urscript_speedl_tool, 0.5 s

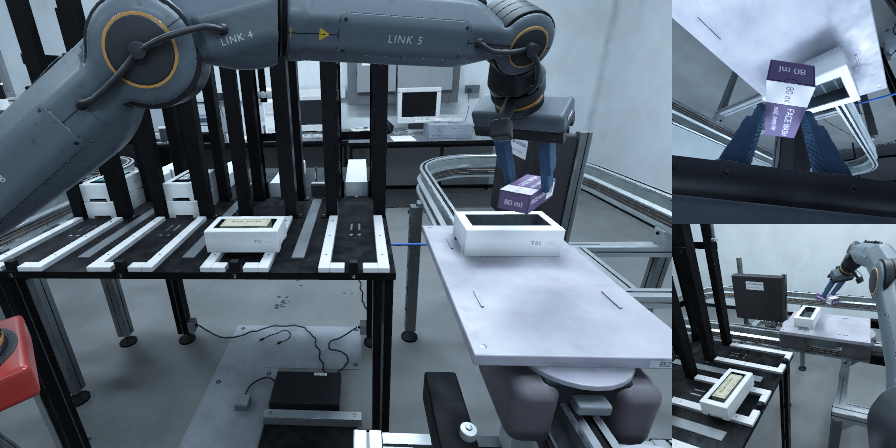R 332 183 632, 41 81 42, -71 -1 70, 50. Camera 445, -1 38 93, 100 3 0

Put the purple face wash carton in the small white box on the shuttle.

speedl(in_tool([-0.056, 0.055, 0.041, 0.41, 0.00, 0.54]), a=5)
rq_move(175)
